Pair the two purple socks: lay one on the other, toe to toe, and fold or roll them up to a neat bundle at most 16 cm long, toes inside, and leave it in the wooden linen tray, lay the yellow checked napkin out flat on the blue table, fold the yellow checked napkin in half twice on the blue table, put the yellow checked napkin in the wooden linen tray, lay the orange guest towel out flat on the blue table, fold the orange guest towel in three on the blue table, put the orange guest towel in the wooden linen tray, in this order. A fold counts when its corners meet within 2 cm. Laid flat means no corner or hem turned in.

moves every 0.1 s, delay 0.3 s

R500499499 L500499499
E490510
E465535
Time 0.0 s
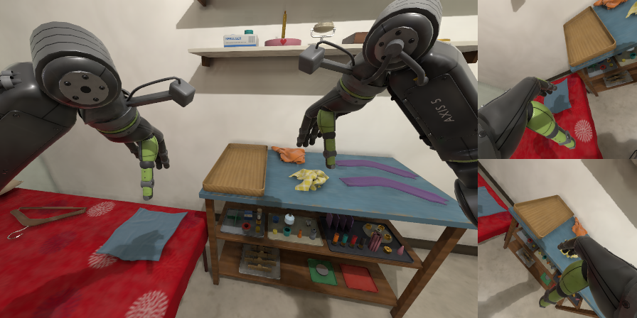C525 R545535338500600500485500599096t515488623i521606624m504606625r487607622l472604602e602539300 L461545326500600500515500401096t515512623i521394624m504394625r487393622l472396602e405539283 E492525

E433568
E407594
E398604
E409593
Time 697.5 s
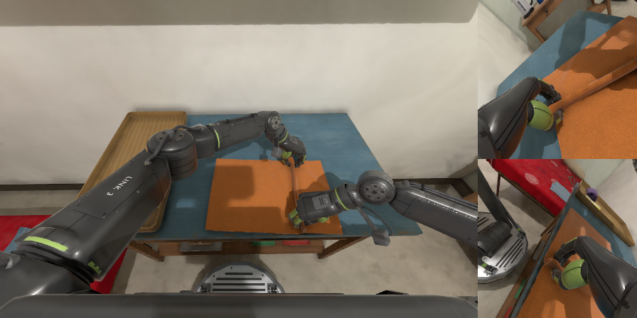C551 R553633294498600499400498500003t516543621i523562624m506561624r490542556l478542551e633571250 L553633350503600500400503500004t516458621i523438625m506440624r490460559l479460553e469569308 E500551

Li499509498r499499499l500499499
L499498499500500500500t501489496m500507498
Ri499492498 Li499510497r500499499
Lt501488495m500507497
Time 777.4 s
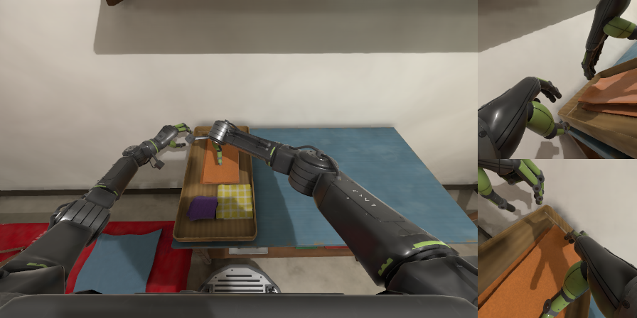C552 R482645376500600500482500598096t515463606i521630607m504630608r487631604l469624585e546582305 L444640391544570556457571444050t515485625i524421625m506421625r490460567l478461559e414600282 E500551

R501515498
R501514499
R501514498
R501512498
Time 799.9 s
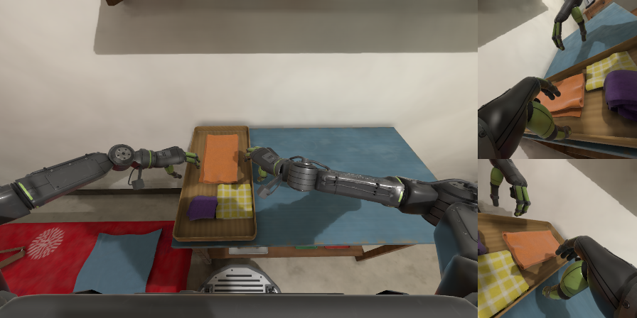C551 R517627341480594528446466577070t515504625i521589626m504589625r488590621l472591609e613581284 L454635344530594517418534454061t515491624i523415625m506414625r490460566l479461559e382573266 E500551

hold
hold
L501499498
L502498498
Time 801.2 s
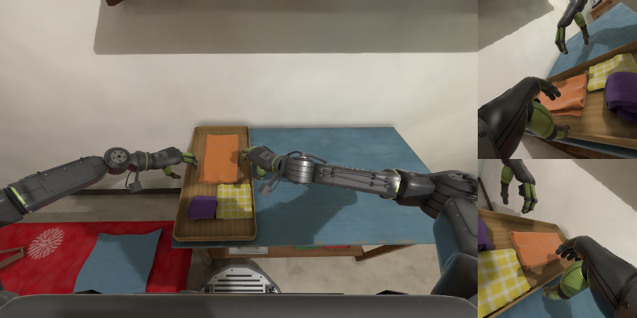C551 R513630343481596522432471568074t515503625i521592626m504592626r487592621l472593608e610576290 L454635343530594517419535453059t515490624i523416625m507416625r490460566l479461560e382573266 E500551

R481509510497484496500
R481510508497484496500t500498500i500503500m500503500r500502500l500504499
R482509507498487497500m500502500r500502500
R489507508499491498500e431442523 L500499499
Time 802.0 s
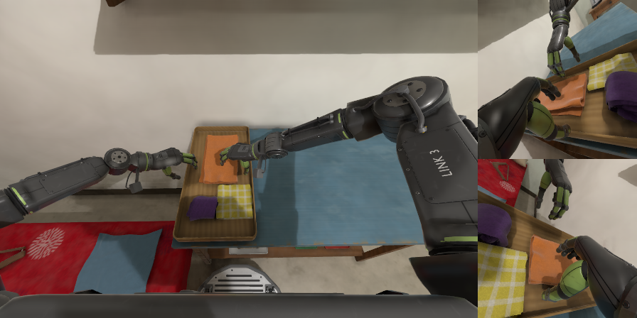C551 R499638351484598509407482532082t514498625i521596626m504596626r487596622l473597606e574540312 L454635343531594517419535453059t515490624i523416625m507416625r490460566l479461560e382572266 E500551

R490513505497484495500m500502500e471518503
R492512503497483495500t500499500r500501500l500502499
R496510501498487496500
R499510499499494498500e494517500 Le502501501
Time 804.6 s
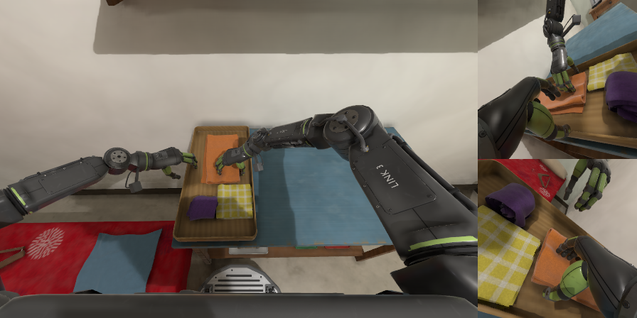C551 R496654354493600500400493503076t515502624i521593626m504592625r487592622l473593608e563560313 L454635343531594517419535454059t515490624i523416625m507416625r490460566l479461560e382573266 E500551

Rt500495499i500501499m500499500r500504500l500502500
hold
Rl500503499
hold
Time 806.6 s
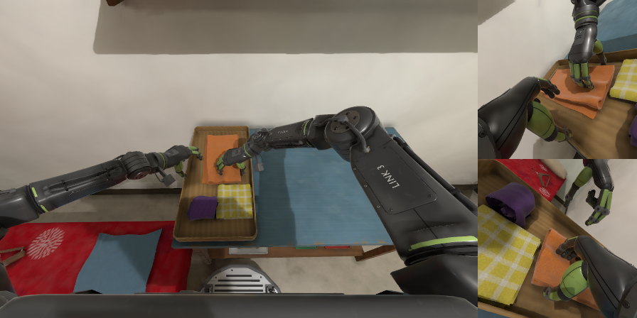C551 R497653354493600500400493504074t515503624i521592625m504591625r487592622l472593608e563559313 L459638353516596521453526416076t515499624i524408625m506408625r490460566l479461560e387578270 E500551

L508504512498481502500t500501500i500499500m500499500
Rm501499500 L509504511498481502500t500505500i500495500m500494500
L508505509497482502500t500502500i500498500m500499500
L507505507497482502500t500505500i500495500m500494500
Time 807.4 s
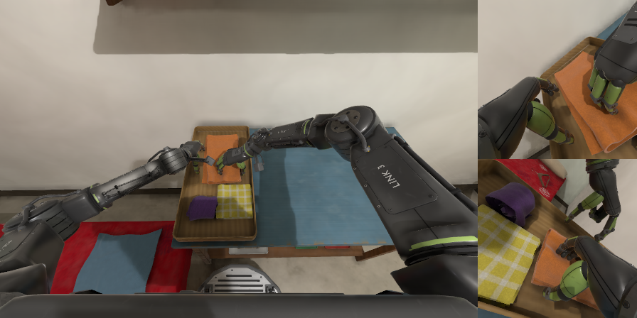C551 R496653354493600500400493504074t515503624i521592625m505591625r487592622l472593608e563559313 L464643362502598518501518402094t515508624i524398625m506399625r490460566l479461560e404595279 E500551

L505510499
R501498499t500499501m499501500r500501500l500501500 L504511499501500500500
R503497499m500501500 L503511499501500500500
R504497500t500499500 L503509499501500500500
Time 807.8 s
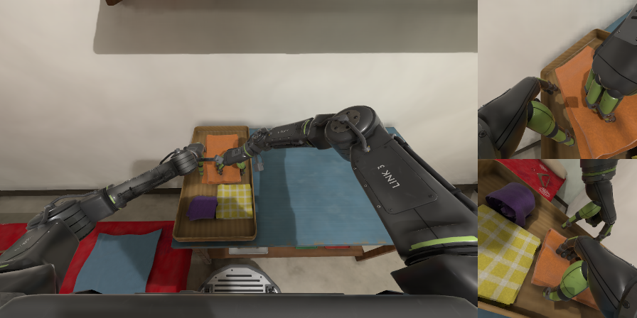C551 R496653354493600500400493503074t515503624i521592625m504591625r487592622l472593608e563559313 L466647363500598518507518402096t515509624i524398625m506398625r490460566l479461560e408598280 E500551

L503507499501500500500
L502504499
L501501499
hold
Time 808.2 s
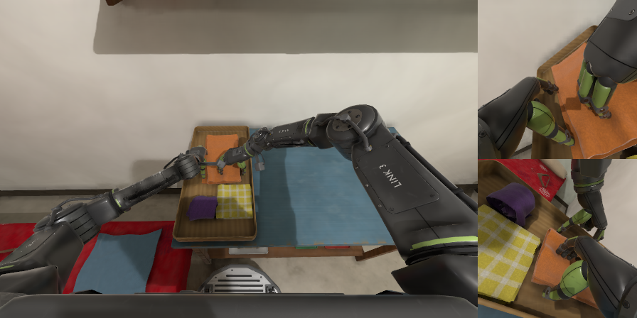C551 R497653354493600500400493504075t515501624i521592625m504592625r487593622l473593608e563559313 L467651363500598519507519402096t515509624i524398625m506398625r490460566l479461560e410600279 E500551

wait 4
L500499500
hold
hold
Lt500499500
L500499499
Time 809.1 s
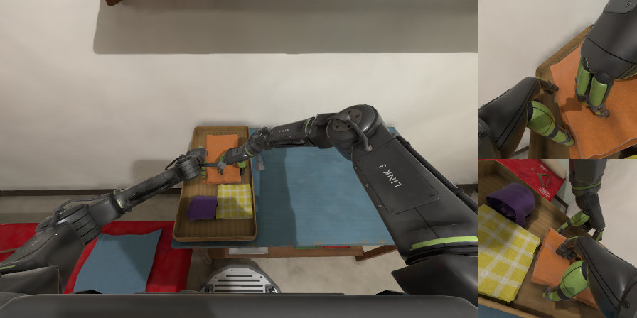C551 R497653354493600500400493503076t515501624i521592625m504592625r487593622l473593608e563559313 L467652363500598519507519402096t515509624i524398626m506398625r490460566l479461560e410600279 E500551

L498499499e498497501
L497499499
L496499499
L497500499
L497499499
L497499499
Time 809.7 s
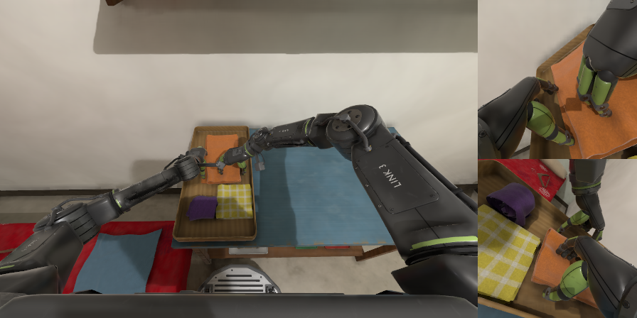C551 R497653354493600500400493503076t515501624i521592625m504592625r487593622l473593608e563559313 L466652363500598519507519402095t515508624i524398625m506398625r490460566l479461560e409599279 E500551

L497499499
Lt500499500
Lt500498500
Lt500497500
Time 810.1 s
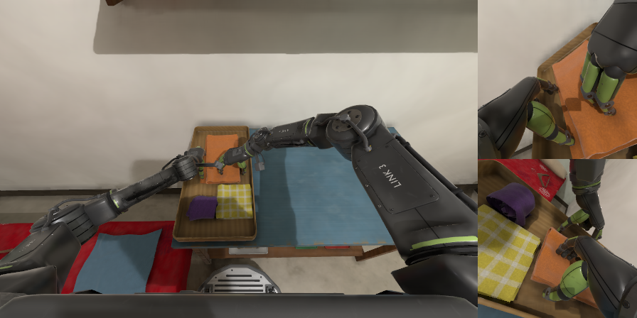C551 R497653354493600500400493503076t515501624i521592625m504592625r487593622l473593608e563559313 L464652363500598519507519402095t516508624i524398626m506398625r490460566l479461560e408599278 E500551

Lt500497500
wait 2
R501495498i500501500m500501500r500501500l500502499e504501500 L501495499t499499500
R501491498t500499500i500502500l500503499 L501491499
R502488499r500501500 L501487499t499502501
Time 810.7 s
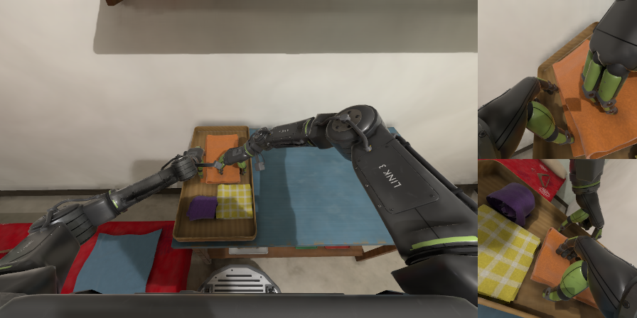C551 R497653354493600500400493504076t515501624i521592625m504592625r487593622l473593608e563559313 L464652363500598519507519402092t516505624i524398625m506398625r490460566l479461560e408599278 E500551

R502486500t500498500m500501500r500501500e505494500 L500485499t500504500
R502486498m500501500r500501500 L500487499
R503486498500501500500 L501489500501501500500t500499500m500501500
R504488498501506502500e514494499 L501492499501507500500t500494502i500502501m500503501r500500499l500500499
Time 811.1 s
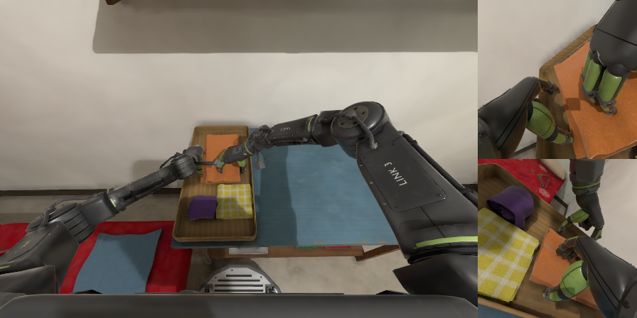C551 R497648354493600500400493504078t515500624i521593625m504593625r487594622l472595607e566556313 L464648363500598519507519402095t515508624i524398626m506398625r490460566l479461560e407598279 E500551

R505488497502511503500t500501500m500499500r500499500l500499500 L501494498501513499500t500497500i500503500m500503500r499500500
R507488495502513504500 L501496497502516499500t500496501m500503500r500500499
R508487494502513504500t500502500i500498500 L501496496502517499500t500499499i500500499m500503499r500500501
R510488493502513504500i500499500l500499501 L501496496501517499500i500497498m500502500
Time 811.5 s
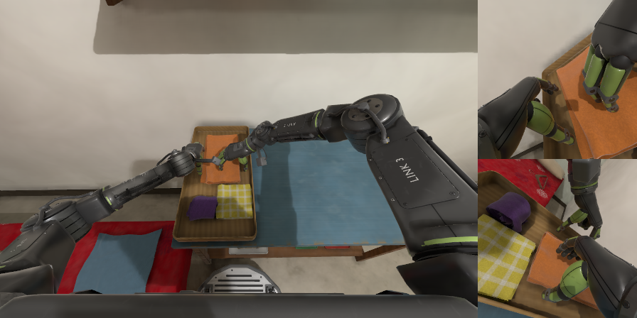C552 R499644353491600502401490512079t515499624i521593625m504594625r487594622l473595607e572552312 L464645363502598521497521402089t515504625i524400626m506400626r490460565l479461559e404595278 E500551

R511488491502514504500t500502500i500498500r500499500l500500501 L501496496501516498500t500499499m500503500
R513489490502514504500t500501500i500500501m500499500l500498501 L501497494501516499500e488483501
R513489489502513503500i500499500r500499500l500499500 L502496493501516499500t500497500i501502498m500503500
R513489490502513503500m500499500 L502496494502516498500t500495500i501494498r500500499
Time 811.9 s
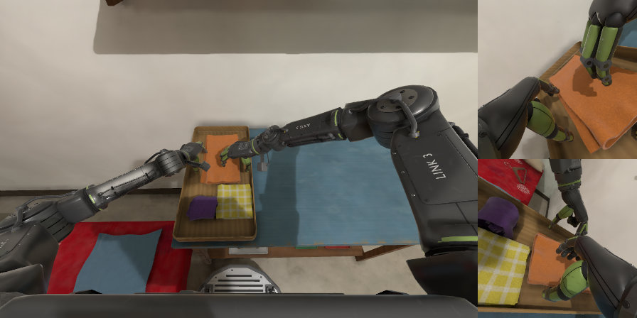C551 R502638351486599507406484531076t515501624i521592625m504593625r487593622l472594607e581546311 L464644362509597521474523406084t515502624i523405627m506403625r490460566l479461559e398590277 E500551

R513489489502513504500t500502500i500501500r500499500 L502497493502517498500t500497500i500496498m500504500r500500499
R514489489502513504500t500501500i500499500m500499500e517494492 L502497493501517499500i500501499m500503500r500500499
R514490489502513503500t500501500r500499500l499503499 L503497493501516499500t500498500i500509500m500504500r500500501l500500501
R512492491502512503500m500499500r500499500 L503498493501515499500t500494500i500501500m500502500r500499500l501500500
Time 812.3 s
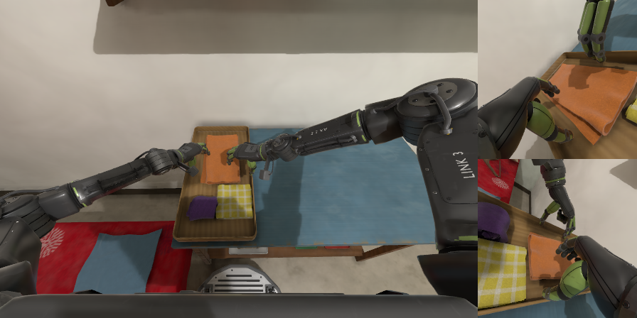C551 R508634347482597514416478549075t515502624i521592625m504592625r487592622l473590609e590543307 L465643359516597521452526416079t515498624i524401626m506406625r490460566l479461559e393583277 E500551

R510492492501511503500m500499500e517506493 L504497492501514498500t500498500i500503500r500500501e502464519
R509494493501510503500t500501500m500499500r500499500l500501500 L501498494501511499500t500498500i500504500m500502500e503469517
R508495495501508502500m500499500l500501500e513510494 L500498497501508500500i500504500e502491505
R506497495501507502500 L502500494500509500500i500499500m500501500
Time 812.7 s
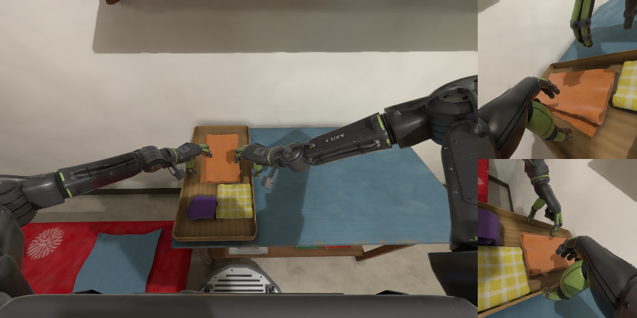C551 R512630344481596519426473561073t515503624i521590625m504591625r487591622l473591609e597541304 L466642357521596518436528428072t515495624i524406626m506410625r490459566l479461559e392570283 E500551

R505495495502507502500i500499500m500499500r500499500 L503497494500509499500t500494500i500501500m500503500r500500498l500500499
R505496494502509502500e510513494 L503498493501511499500t500499500i500504500r500500499l500500501e500513495
R505494494502511503500e512519492 L503497493501514499500t500498500i500503500m500503500l500500501e502520493
R505497495501509503500 L503497493501516499500i500504500m500502500r500500501
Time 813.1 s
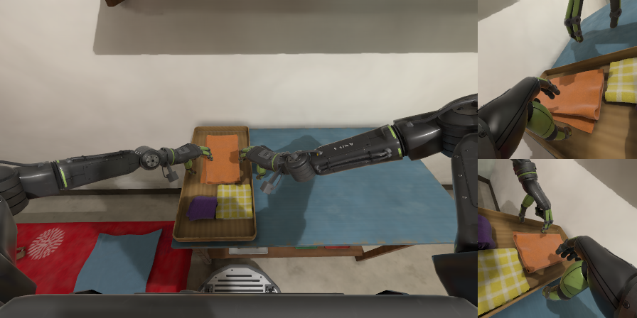C551 R515629342480595523435470570072t515503624i521590625m504590625r487591622l473591609e602546301 L466643355524596516427529438069t515494624i524409626m506411625r490460566l479461559e391572282 E500551

R503498498 L503499493501517499500t500497500i500499500
R501499500500501500500 L503498494502517499500t500492500i500502500m500504500r500500499l500500498
L502499494502517499500t500498500i500501500m500501500r500499500l500500499
R500499499 L502498494502516498500t500494500i500505500m500504500r500500499l500500499
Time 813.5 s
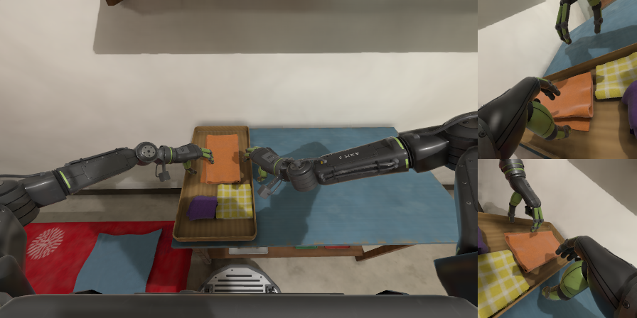C551 R517627341480594528446466577071t515503624i521590625m504590625r487590622l473591609e605551299 L468641353529595512416531455062t515491624i524413626m506415625r490460566l479461560e393579280 E500551

L502498495501516498500t499500500m500503500r500500501l500500501
L502498495501516499500t500499500i500504500m500504500
L501498497502516500500i500500499m501500500
L501498498501512500500t500495500i500502500m500502500r500500499
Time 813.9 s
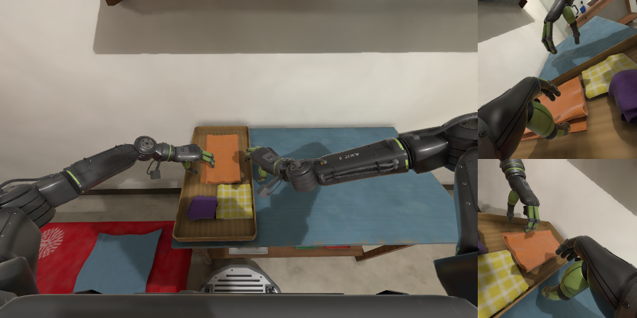C551 R517627341480594528446466577071t515503624i521590625m504590625r487590622l473591609e605551299 L469641350533594507409534478054t515486624i524416626m506418625r490460565l479461559e397582282 E500551

L501498498500506500500t500501500i500501500m500501500r499500500
Lt500496499i500503500m500503499r500500499l500500499
Lt500502500m500499500r500500501l500501500
Lt500499500i500501500m500501500
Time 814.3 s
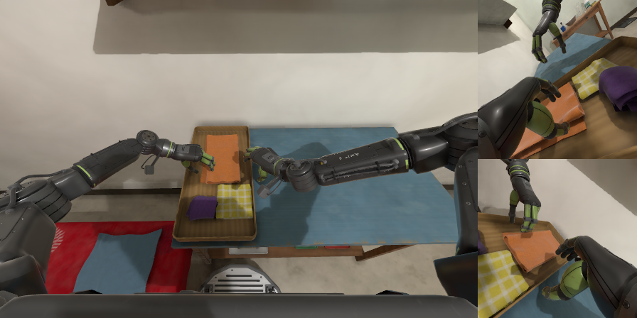C551 R517627341480594528446466577071t515503624i521590625m504590625r487590622l473591609e605551299 L469641349535594501406535497049t515483625i524419625m506421625r490460566l479461560e401583285 E500551

L502503498500500502500t500499500i500501500r500500501e501497503
L503509496500500504500t500491499i500504500m500505499r500500498l500499499
L504513495500500506500t500496500i500505500m500505500r500500499l500499500
L505515494500500507500t500497500i500505500
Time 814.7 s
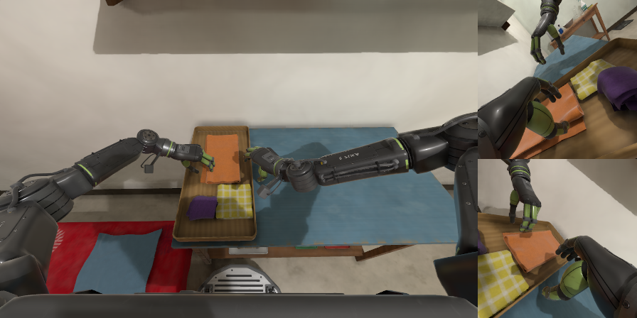C551 R517627341480594528446466577071t515503624i521590625m504590625r487590622l473591609e605551299 L469642348533594501406533497046t515483624i524421625m506422625r490460567l479462560e401583286 E500551

L505514495500500506500t500502501i500502500m500500501r500500501
L503510497t500495500i500502500m500501500r500499500l501500500
L501508498t500501500i500501500m500500501r500500501
L501507498t500493499i500504500m500504499r500500499
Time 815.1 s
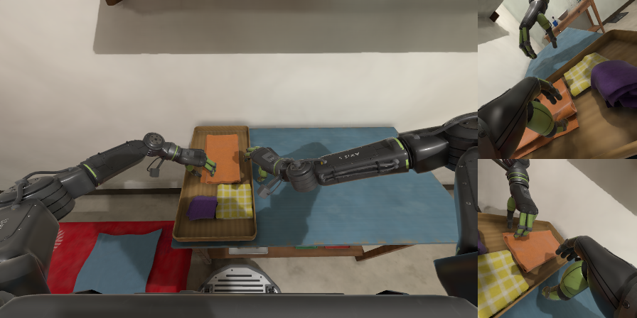C551 R517627341480594528446466577071t515503624i521590625m504590625r487590622l473591609e605551299 L471648347525597501403525497038t515479624i524426625m506426625r490460566l478461559e402583287 E500551

L501506499t500501500i501500500m500501500r500500501
L501504499t500494499i500502500m500503499r500500499
L501502499t500501500m500500501r500500501
Lt500495499i499503499m500502499r500500499l500500499
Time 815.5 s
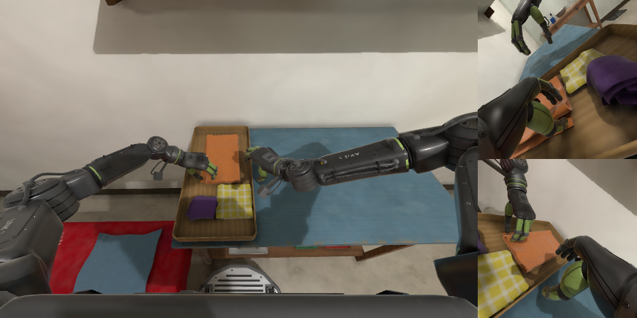C551 R517627341480594528446466577071t515503624i521590625m504590625r487590622l473591609e605551299 L471651346525597501403525497031t515475624i524429625m506428625r490460566l479461559e403585287 E500551

L500499499t500503501i500501500m500501500r500500501l500501500
hold
Lt500502501l500500501
Lt500497500r500500499
L501500499t500492498i500503499m500503499r500500498l500499499
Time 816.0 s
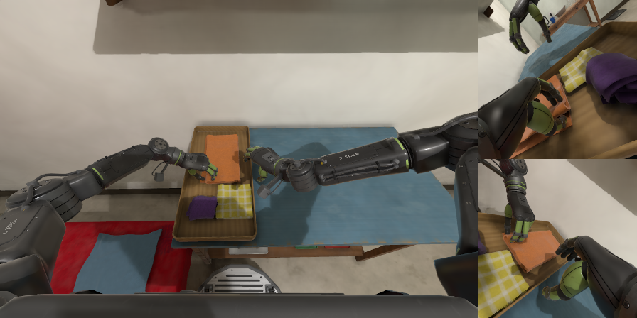C551 R517627341480594528446466577071t515503624i521590625m504590625r487590622l473591609e605551299 L471652346525597501403525497029t515474624i524430625m506430625r490460566l479461559e404585287 E500551

L502500499t500497499i500501500m500501500r500500499l500500499
L503499499t501492498i499504499m500504499r500500499l500500498
Lt500500501i500503501m500503501r500500501l500500501
L502498499t500500501m500504500
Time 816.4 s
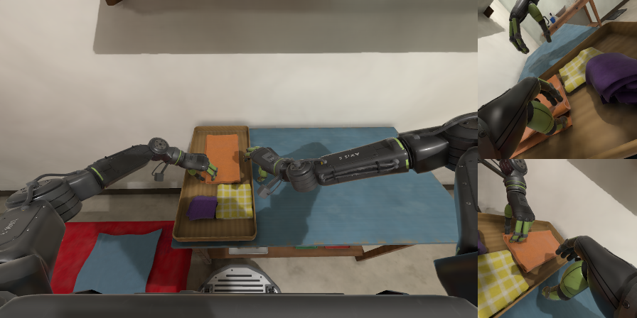C551 R517627341480594528446466577071t515503624i521590625m504590625r487590622l473591609e605551299 L472652346525597501403525497023t515470623i524432625m506432624r490460565l479461559e404585287 E500551

L502498499t499500502i500503501m500503501
L502498499t500498501i500506500m500504501
L502499499t500496500i500506500m500504500
L502499499t500498500i500503500
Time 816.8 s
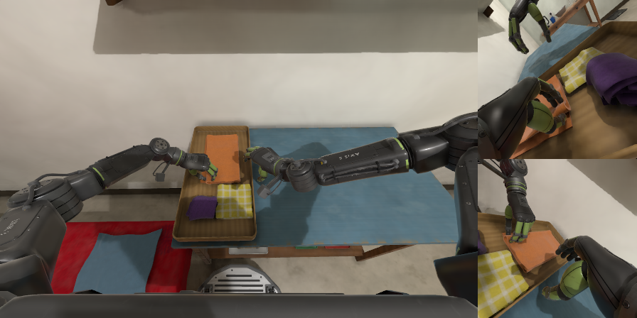C551 R517627341480594528446466577071t515503624i521590625m504590625r487590622l473591609e605551299 L472652346525597501403525497020t515470624i524434626m506435625r490460566l478461560e404585287 E500551

L502498499t501490497i499505498m500504498r500500499l500500499
L502498499t501483494i499508497m500507497r500500497l501500497
Lt502478492i499510496m499509496
L501499499r500500497
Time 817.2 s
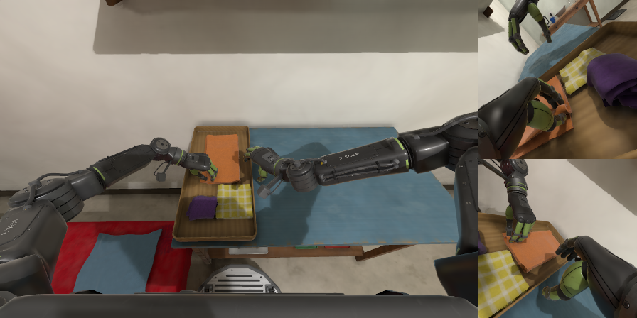C551 R517627341480594528446466577071t515503624i521590625m504590625r487590622l473591609e605551299 L473652346525597501403525497014t515468625i524439626m506439625r490460566l478461560e404585287 E500551

Lt501485494r500500497l501500498
Ll500500498
Lt501485494r500500497l500500498
Lr500500497l500500498
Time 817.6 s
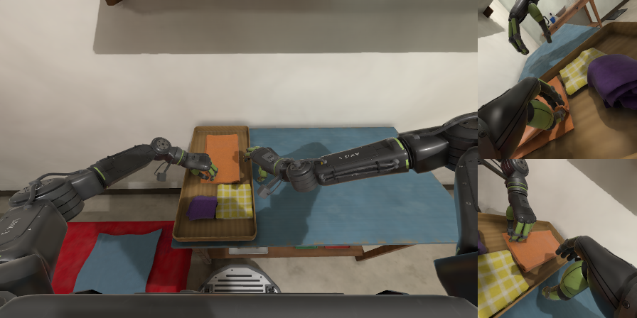C551 R517627341480594528446466577071t515503624i521590625m504590625r487590622l473591609e605551299 L473652347525597501403525497003t516460623i524442624m505442624r490460561l479460555e404585287 E500551

Ll500499498
Lr500499497l500499498
Ll500499498
L500497499
L499495499r499499499l500499499
L498494500l500499499
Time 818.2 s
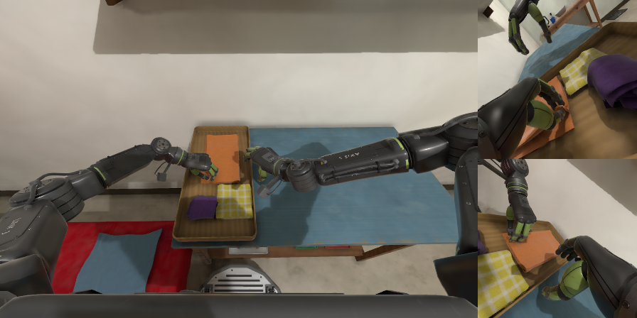C551 R517627341480594528446466577071t515503624i521590625m504590625r487590622l473591609e605551299 L473652347525597501403525497003t516460623i524442624m505442624r491460558l479460553e404585287 E500551

L498495500r499498499
L497496499
L496497499
L495498500
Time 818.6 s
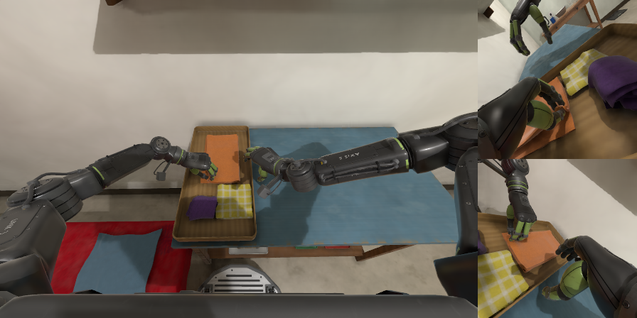C551 R517627341480594528446466577071t515503624i521590625m504590625r487590622l473591609e605551299 L473650347525597501403525497003t516460623i524442624m505442624r490459556l478458551e404585287 E500551

L495499500
L496499499
L497499499
L498498500
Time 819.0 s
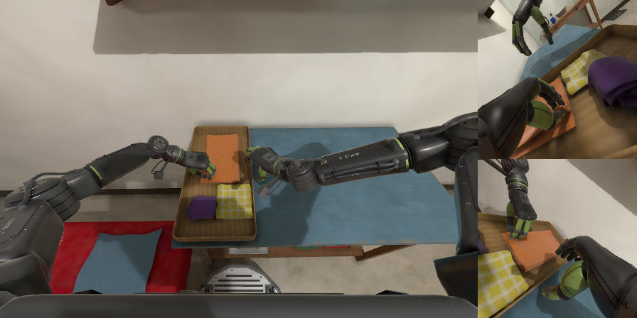C551 R517627341480594528446466577071t515503624i521590625m504590625r487590622l473591609e605551299 L471650347525597501403525497003t516460623i524442624m505442624r490457556l478458551e403584287 E500551

hold
L500499499
hold
hold
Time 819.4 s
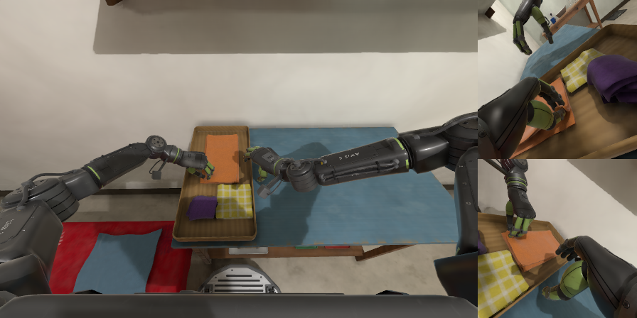C551 R517627341480594528446466577071t515503624i521590625m504590625r487590622l473591609e605551299 L470650347525597501403525497003t516460623i524442624m505442624r490457556l478458551e403584286 E500551

hold
L499498499
L498498499
L497499499
L496499499e499497501
L495499499
L496499499
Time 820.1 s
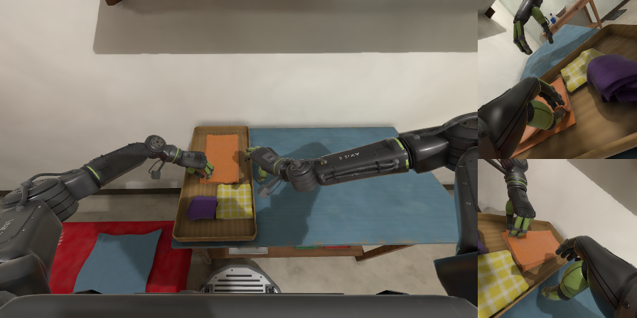C551 R517627341480594528446466577071t515503624i521590625m504590625r487590622l473591609e605551299 L469650347525597501403525497003t516460623i524442624m505442624r490457556l478458551e402584286 E500551

L497500499
L497502499
L498503499
L499503499
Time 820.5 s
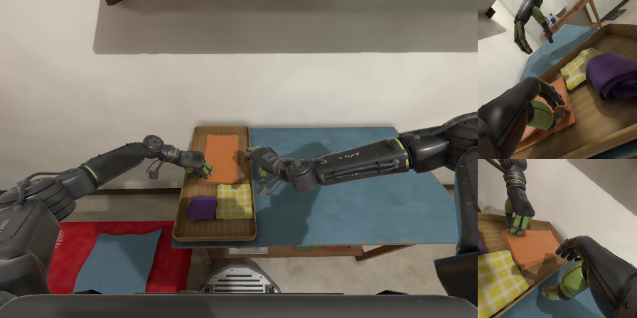C551 R517627341480594528446466577071t515503624i521590625m504590625r487590622l473591609e605551299 L467650347525597501403525497003t516460623i524442624m505442624r490457556l478458551e402584286 E500551

L499501499
hold
hold
L500499499t500489496i499506498m500505498
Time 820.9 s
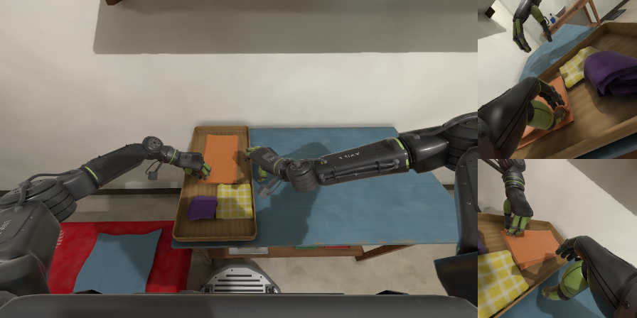C551 R517627341480594528446466577071t515503624i521590625m504590625r487590622l473591609e605551299 L466651347525597501403525497003t516460623i524442624m505442624r490457556l478458551e402584286 E500551

L499499499t500491497i499505499m501504499
L497499499t500495498i499503499m501502499r500501502l500501501
L496499499t499504500i499497500m500496500r500501503l500501503
L496498499t499513501i500490500m500490501r500502508l501502507
L495497499t499511501i500493501m500493501r500501505l501501504
L495495499t499516501i500487501m500488501
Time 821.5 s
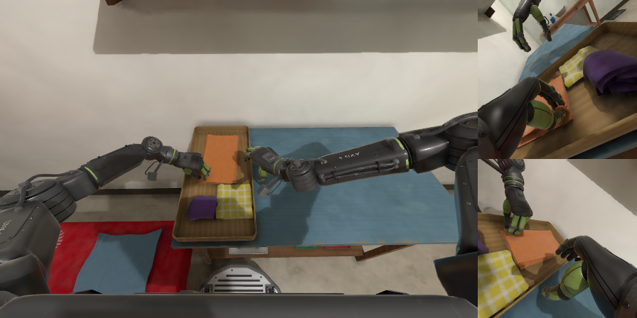C551 R517627341480594528446466577071t515503624i521590625m504590625r487590622l473591609e605551299 L465651347525597501403525497004t516461623i524442625m506442624r490458557l478459552e401584286 E500551

L496493499t500507500i500494500m500495500r500500502l500500502
L498489500500500499500t500508500i500492500m500492500
L500484501500500497500i500497500m500497500r500500502
L502480502500500497500t500505500i500495500m500495500r500500502l500500501
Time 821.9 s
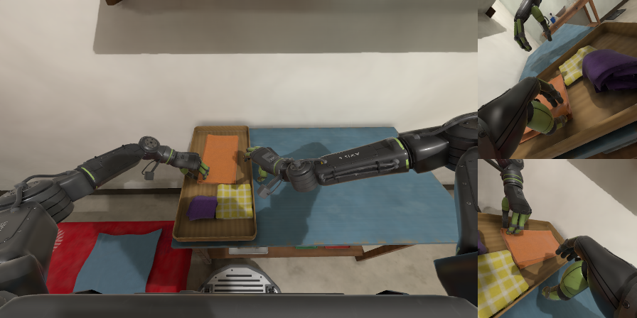C551 R517627341480594528446466577071t515503624i521590625m504590625r487590622l473591609e605551299 L463650347525597501403525497031t515476624i523430626m506430625r490459563l479460556e400583285 E500551

L503478503500500497500t500505500i500495500m500495500
L503479503500500497500
L502484502500500497500t500503500l501501501e499493502
L501490500
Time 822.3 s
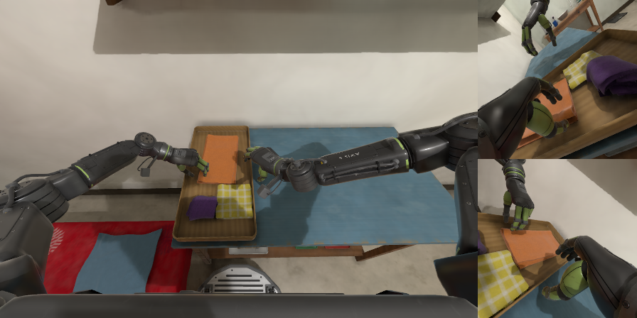C551 R517627341480594528446466577071t515503624i521590625m504590625r487590622l473591609e605551299 L463644348528596501404528497043t515482624i523424625m506424625r490460565l478460559e399581285 E500551

hold
hold
hold
Ri500501500
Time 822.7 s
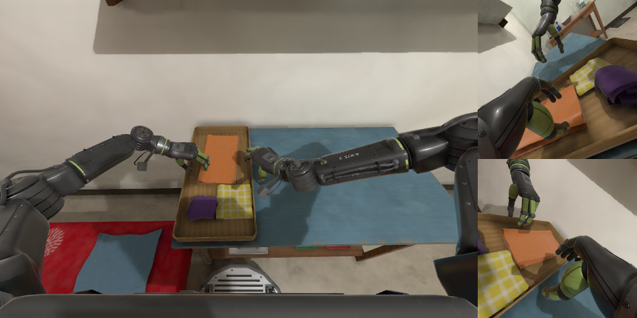C551 R517627341480594528446466577071t515503624i521590625m504590625r487590622l473591609e605551299 L464638349531595501405531497049t515485624i524421625m506421625r490460566l479461560e398580285 E500551

Rt500497500i501505501m500502500r500493499l500499500
Rt500491500i501507501m501508500r501469489l502481502
Rt500488499i502512499m502513500r502453466l506456489
Rt500489499i502508499m502514500r502461451l507450463
Rt500492499r501482459l503471454
Ri501502500r501497479l500494466
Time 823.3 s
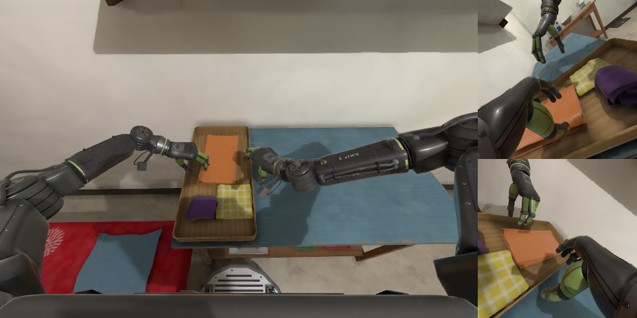C551 R517627341480594528446466577091t515494624i522600625m505600626r489549599l477556605e605551299 L464638349531595501405531497050t515486624i524421625m506421625r490460566l479461560e398580285 E500551

Ri500503500l499503484
Rr501500498l500502495
R499501500500497500500t500502501i500497501m500499500r500500498l501500497 L499498499t500501500i500499500m500499500
R495504502499490499500t500509503i500494502m500495501r500500497l501500498 L498496499500500501500
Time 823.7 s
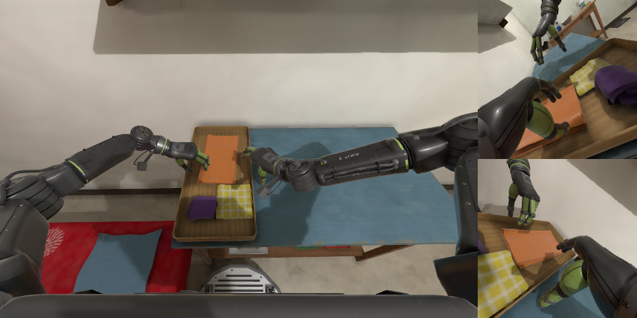C551 R517627341480594528446466577096t515488623i524605625m506606625r490540568l478539563e605551299 L464638349531595501405531497050t515486624i524421625m506421625r490460566l479461560e398580285 E500551

R491506503499486498500t500505501i500496500m500495500r500500499 L495494500500500502500i500498500m500499500
R488507505499485498500t500505501 L494493500500500502500t500501500i500499500m500499500
R486509505499484498500t500506500i500493499m500490499 L493493499500500502500t500502500i500499500m500498500
R485510506499484498500t500504500m500490500 L492492499500500502500i500499500
